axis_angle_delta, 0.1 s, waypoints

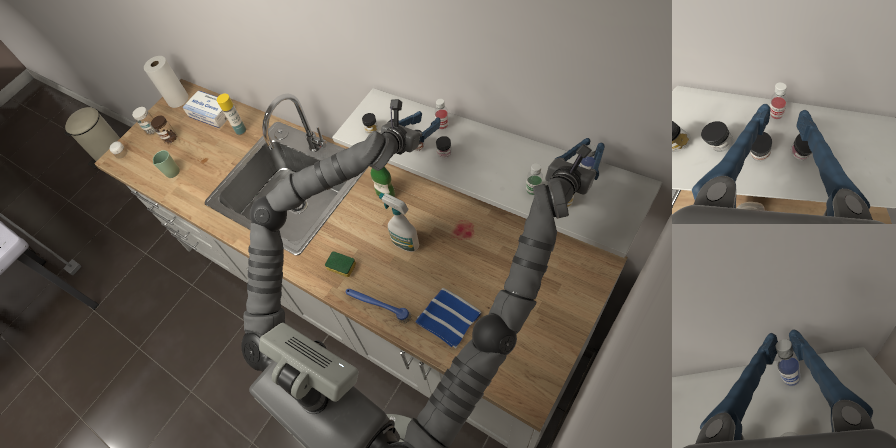R 922 -186 1408, 96 7 -28, 7 -100 0, 18. L 782 221 1425, 89 9 -45, 9 -100 -1, 44. Camera 1 -478 2527, 28 51 -81, 65 -73 -23

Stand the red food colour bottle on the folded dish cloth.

right position: 0.0 0.0 0.0; rotation: -0.02 0.87 -0.50 0.6; gripper: 1.0
left position: 4.5 1.7 1.0; rotation: 0.00 -0.99 0.11 4.6
